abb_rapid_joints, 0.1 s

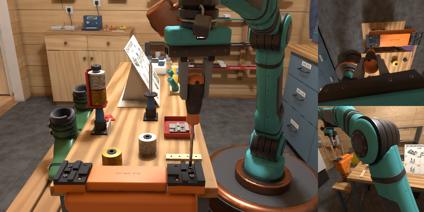R joints 13 22 55 0 103 136, 829 -177 1113, -1 0 -100, 52 -86 0, 31. Camera 1338 -55 1292, -87 -33 -37, -36 93 1
MoveAbsJ [13.0,21.6,55.5,-0.2,103.1,135.9], vmax, fine, tool0;
g_MoveTo 31.2;

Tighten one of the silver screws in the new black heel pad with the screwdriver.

MoveAbsJ [12.9,21.7,55.0,-0.8,103.3,115.3], vmax, fine, tool0;
g_MoveTo 21.5;
